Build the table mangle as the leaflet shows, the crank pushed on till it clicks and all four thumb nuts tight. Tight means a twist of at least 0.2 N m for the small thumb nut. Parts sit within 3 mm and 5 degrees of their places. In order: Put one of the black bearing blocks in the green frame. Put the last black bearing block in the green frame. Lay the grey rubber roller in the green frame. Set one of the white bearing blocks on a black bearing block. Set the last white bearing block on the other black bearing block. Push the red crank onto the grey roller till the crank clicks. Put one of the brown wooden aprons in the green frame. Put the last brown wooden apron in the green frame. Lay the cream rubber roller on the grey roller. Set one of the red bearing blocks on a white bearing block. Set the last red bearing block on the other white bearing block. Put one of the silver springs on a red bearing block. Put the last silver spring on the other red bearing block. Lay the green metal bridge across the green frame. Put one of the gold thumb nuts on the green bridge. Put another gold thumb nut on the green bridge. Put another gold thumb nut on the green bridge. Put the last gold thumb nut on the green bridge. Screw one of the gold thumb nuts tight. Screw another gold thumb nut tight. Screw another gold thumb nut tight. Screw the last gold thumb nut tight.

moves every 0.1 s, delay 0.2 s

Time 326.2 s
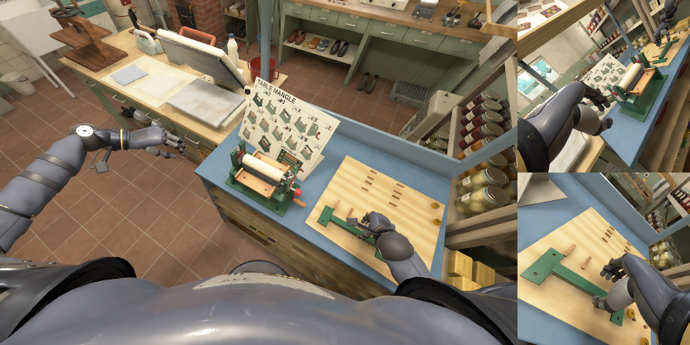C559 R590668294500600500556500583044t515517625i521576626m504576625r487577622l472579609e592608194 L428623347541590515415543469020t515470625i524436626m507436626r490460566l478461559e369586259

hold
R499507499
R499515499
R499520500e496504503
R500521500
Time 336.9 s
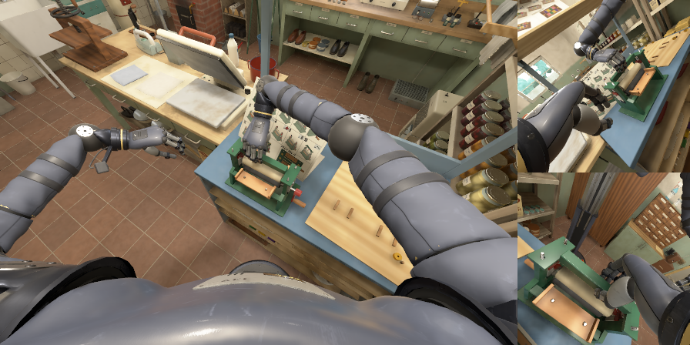C559 R499633349503600491461493408017t518532624i520565626m504563625r487561621l473558609e545570314 L428623346541590515415543469020t515470625i524436626m507436626r490460566l478461559e369587259

Rt500499500i500501500m500501500r500501500l500501500
R501497500t500498500i500502500m500502500r500502500l500503500
R501492500t500497500i500503500m500503500r500504500l500504500
R500485500t500496500i500504500m500504500r500505500l500506500
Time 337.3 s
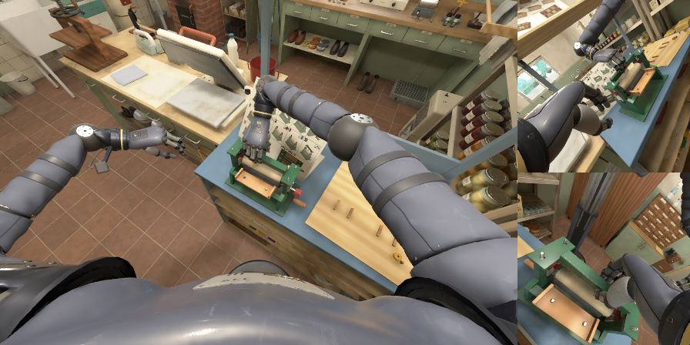C559 R499632349503600491461493408022t519529624i520567627m503565626r487562621l473559609e545570314 L428623347541590515415543469020t515470625i524436626m507436626r490460566l478461559e369587259

R500476499t498489500i500509499m500510500r500511500l499515500
R500468499t497491500i500506499m501508500r500510500
R500469499l500511500e509481505
R500475499e507480504
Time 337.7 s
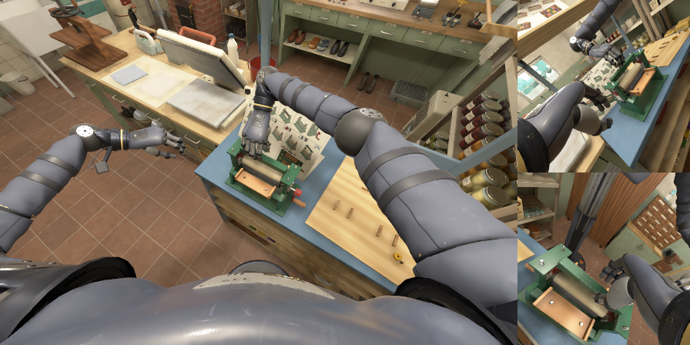C559 R499622349503600492461494408038t517521624i520575626m503573626r487572621l472573609e549566315 L428623347541590515415543469020t515470625i524436626m507436626r490460566l478461559e369587259

R500486500i500499500e503489502
R500496500e500497501
hold
hold
